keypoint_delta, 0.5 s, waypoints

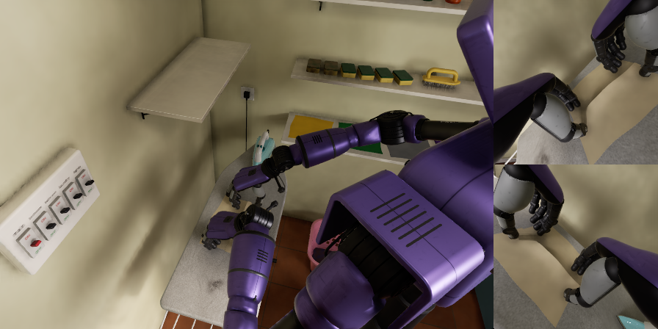R 19 1183 970, 1 100 0, -99 1 11, 62, tips 26 38 217, 37 125 219, 7 126 219, -22 127 213, -49 131 191. L -60 1183 761, 1 100 0, 86 -1 -51, 58, tips 26 -40 218, 37 -123 220, 7 -125 219, -22 -125 212, -48 -129 191. Camera 2089, 1 69 73, 100 -2 0

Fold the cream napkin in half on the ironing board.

R500502500530499497471500504t500483500i499523500m500520500r500516500l500516500 L501502500524499485475500515t500517500i500478500m500484500r500484501l500486500
